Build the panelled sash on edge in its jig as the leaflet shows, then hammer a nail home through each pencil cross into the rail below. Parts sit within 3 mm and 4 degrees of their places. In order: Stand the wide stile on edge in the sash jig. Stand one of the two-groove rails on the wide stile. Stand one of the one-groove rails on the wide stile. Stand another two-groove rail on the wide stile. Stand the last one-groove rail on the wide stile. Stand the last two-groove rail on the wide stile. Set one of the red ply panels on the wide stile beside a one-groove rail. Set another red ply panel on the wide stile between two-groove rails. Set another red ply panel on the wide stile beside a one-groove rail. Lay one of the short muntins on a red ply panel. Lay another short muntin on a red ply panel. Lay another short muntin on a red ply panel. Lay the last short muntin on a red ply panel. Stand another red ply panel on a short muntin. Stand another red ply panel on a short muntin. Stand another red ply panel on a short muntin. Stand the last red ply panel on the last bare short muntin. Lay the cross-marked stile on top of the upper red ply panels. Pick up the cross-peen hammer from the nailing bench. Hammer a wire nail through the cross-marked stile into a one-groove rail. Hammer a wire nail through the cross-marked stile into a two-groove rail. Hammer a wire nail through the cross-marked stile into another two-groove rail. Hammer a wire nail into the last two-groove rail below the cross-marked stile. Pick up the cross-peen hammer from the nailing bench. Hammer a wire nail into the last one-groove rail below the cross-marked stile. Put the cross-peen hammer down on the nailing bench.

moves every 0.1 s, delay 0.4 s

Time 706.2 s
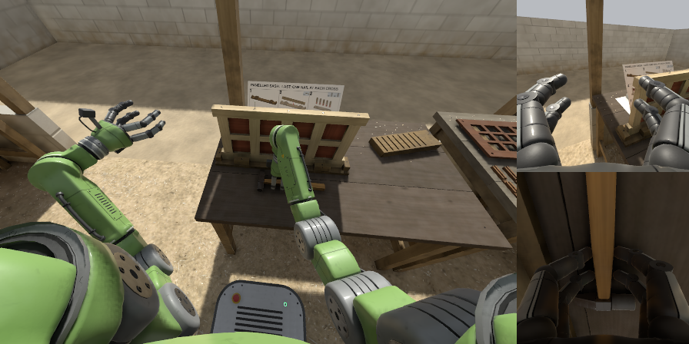C553 R522663361500600500488500401024t519481647i518521647m482521646r482482647e540622289 L414585370545500589589500455094t518555647i518445646m482445647r482555647e432627270 E506553

Rt500520492i500471488m500474488r500528486
Rt500530484i500459476m500460475r500542474
Rt500531483i500457473m500458472r500544470
Rt500530483
hold
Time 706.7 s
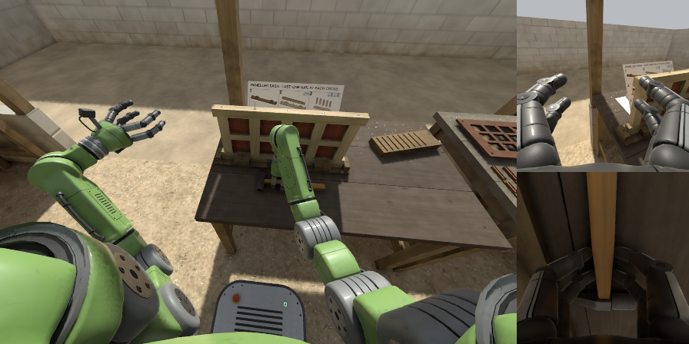C553 R522663361500600500488500401022t519482646i518520646m482518647r482483646e540622289 L414585370545500589589500455094t518555647i518445646m482445647r482555647e432627270 E506553

R501496499
R501485499
R501472499501500500500
R501461499503501498500
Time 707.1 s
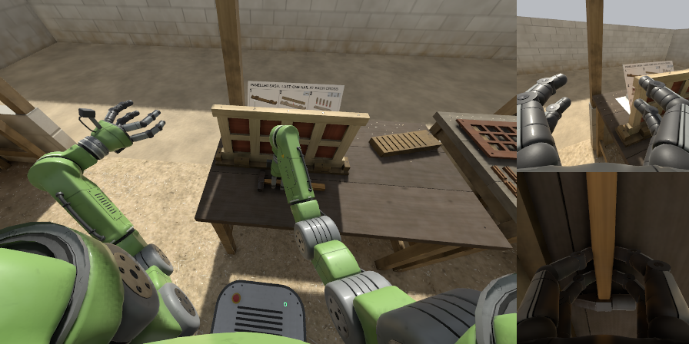C553 R522664361500600500488500401019t519484645i518519646m482517646r482485646e540622289 L414585370545500589589500455094t518555647i518445646m482445647r482555647e432627269 E506553

R502456497505502495500
R503448496509504490500
R505441495513506485500
R505436496516508483500
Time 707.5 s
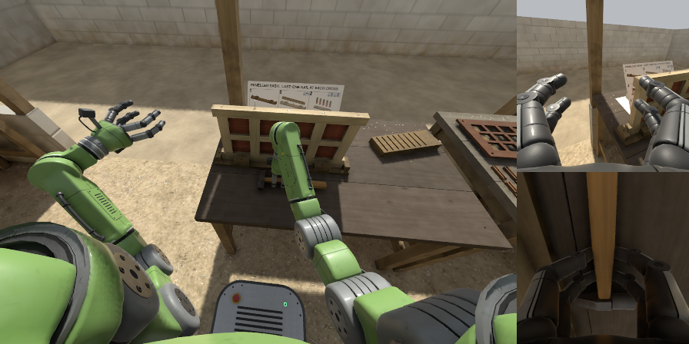C553 R522658360501600500488500401019t519484645i518519646m482517646r482485646e539620289 L414585370545500589589500455094t518555647i518445646m482445647r482555647e432627269 E506553

R504435497517508484500
R502434500519508485500
R501436502520507485500
R499436504521507486500
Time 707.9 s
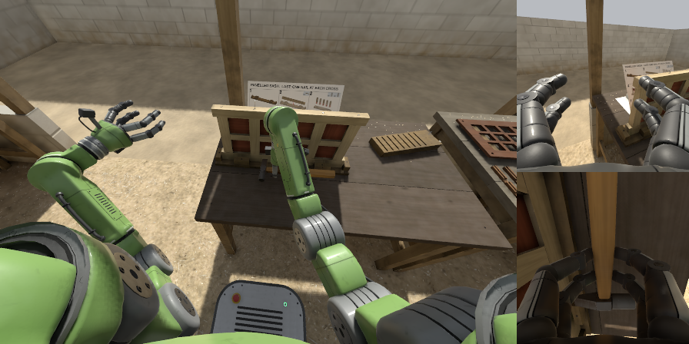C553 R524636360518597515484518403019t519484645i518519646m482517646r482485646e535607284 L414585370545500589589500455094t518555647i518445646m482445647r482555647e432627269 E506553

R497436506522507487500
R495437509523506488500
R493439511525506488500
R491441514527505489500
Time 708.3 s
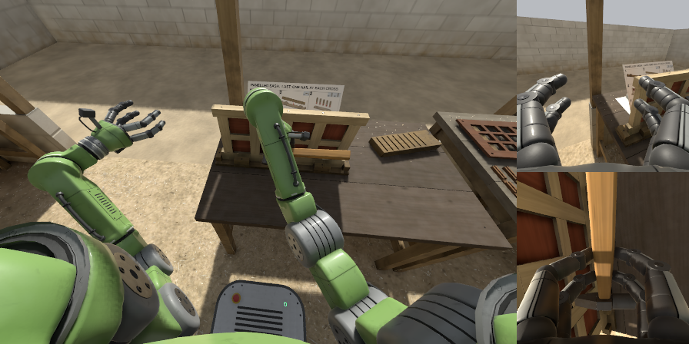C553 R525609361541584537481547414019t518484645i518519646m482517646r482486646e528600282 L414585370545500589589500455094t518555647i518445646m482445647r482555647e432627270 E506553

R488442517528504489500
R486446519530503490500
R483450520531502491500
R482456519530501492500
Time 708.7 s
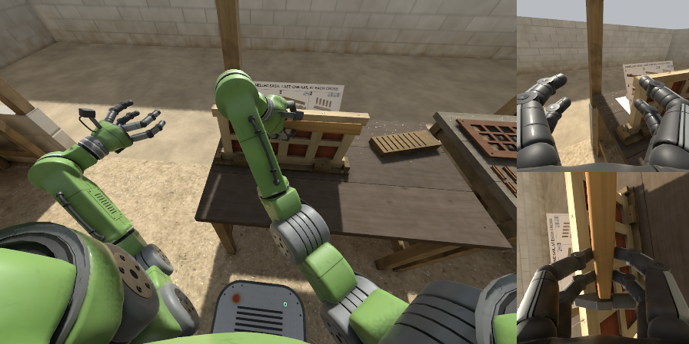C553 R524587366556563554484572432019t518484645i518519646m482517646r482486646e522598283 L414585370545500589589500455094t518555647i518445646m482445647r482555647e432627270 E506553

R481461517528500492500
R484470513524499494500
R488479509518498496500
R494489504510499498500
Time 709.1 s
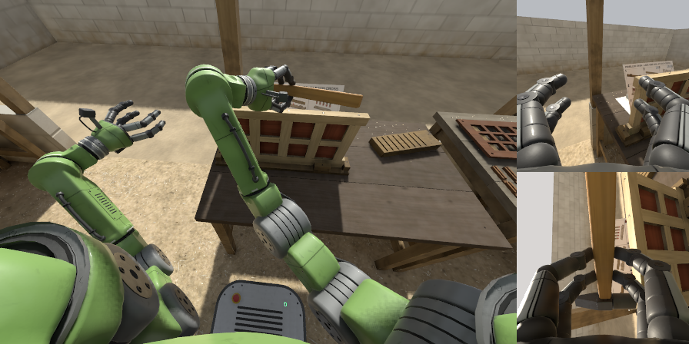C553 R517561375567524570495596472019t518484645i518519646m482518646r482486646e512597287 L414585370545500589589500455094t518555647i518445646m482445647r482555647e432627269 E506553

R499496500
hold
Rt500528484i500457472m500458473r500541472
hold
